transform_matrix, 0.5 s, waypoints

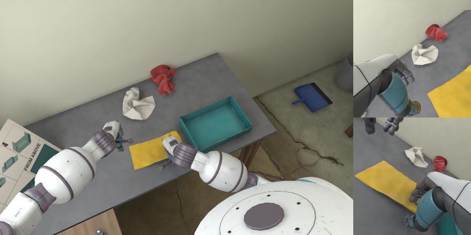R 615 -78 768, 0 0 -100, 99 -16 0, 38, tips 22 29 153, 30 87 154, 6 88 154. L 759 101 861, -2 -8 -100, -96 29 0, 56, tips 21 -20 153, 30 -96 154, 6 -96 154. Base. Camera 112 144 2007, 46 -24 -85, -51 -86 -4
right matrix: 0.158 0.987 -0.001 0.615 0.987 -0.158 0.001 -0.078 0.001 -0.001 -1.000 0.768; gripper: 0.038; thumb: 0.022 0.029 0.153; index: 0.030 0.087 0.154; middle: 0.006 0.088 0.154
left matrix: -0.286 -0.958 -0.022 0.759 -0.955 0.287 -0.075 0.101 0.078 -0.001 -0.997 0.861; gripper: 0.056; thumb: 0.021 -0.020 0.153; index: 0.030 -0.096 0.154; middle: 0.006 -0.096 0.154
base: 0.000 0.000 0.000

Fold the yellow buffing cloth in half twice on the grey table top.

right matrix: 0.157 0.988 -0.001 0.615 0.988 -0.157 0.002 -0.078 0.002 -0.001 -1.000 0.766; gripper: 0.035; index: 0.030 0.088 0.154
left matrix: -0.287 -0.958 -0.021 0.759 -0.955 0.287 -0.075 0.101 0.078 -0.001 -0.997 0.861
